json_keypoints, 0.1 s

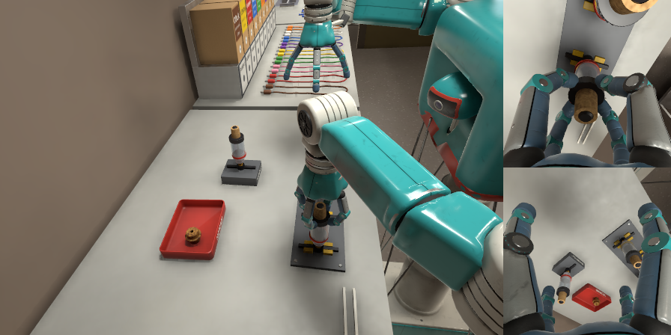R 416 -49 256, 0 0 -100, 0 100 0, 126, tips 0 -73 123, 72 0 123, 0 72 123, -72 0 123. L 404 286 116, 0 0 -100, -51 -86 0, 31, tips 0 21 122, 22 0 122, 0 -24 122, -23 0 122. Base. Camera 425 689 564, 19 -76 -63, -98 -16 -10
{"right": {"points": [416.6, -48.7, 376.0, 416.3, -121.7, 256.0, 416.4, 24.4, 256.0], "thumb": [0.0, -72.6, 123.2], "index": [72.4, 0.0, 123.3], "middle": [0.0, 72.4, 123.3], "ring": [-72.4, 0.0, 123.3]}, "left": {"points": [403.7, 286.1, 235.7, 391.4, 264.1, 115.6, 417.1, 308.1, 115.7], "thumb": [0.0, 20.7, 122.2], "index": [22.0, 0.0, 122.4], "middle": [0.0, -23.7, 122.2], "ring": [-22.6, 0.0, 121.7]}, "base": [0.0, 0.0, 0.000]}

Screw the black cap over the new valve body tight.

{"right": {"points": [416.6, -48.4, 376.0, 416.4, -121.5, 256.0, 416.4, 24.6, 256.0]}, "left": {"points": [403.5, 286.9, 235.8, 391.1, 273.7, 115.8, 416.6, 299.7, 115.8], "thumb": [0.0, -11.3, 99.0], "index": [-21.0, -1.0, 86.4], "middle": [0.0, 20.3, 86.2], "ring": [19.4, -1.0, 87.7]}, "base": [0.3, 0.0, 0.000]}
